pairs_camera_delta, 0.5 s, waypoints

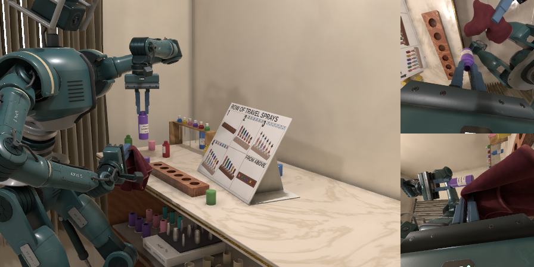R -229 48 1415, 21 -44 87, 7 90 44, 5. L -192 -77 1508, 0 98 18, -99 2 -13, 16. Base. Camera 497, 0 -98 -20

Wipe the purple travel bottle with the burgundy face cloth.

R: position x=-1 y=-1 z=+0 rotation rx=+0.1 ry=+0.0 rz=-0.3 grip=-5 | L: position x=-1 y=+0 z=+0 grip=-15 | base forward=-38 left=+56 turn_left=-4.1
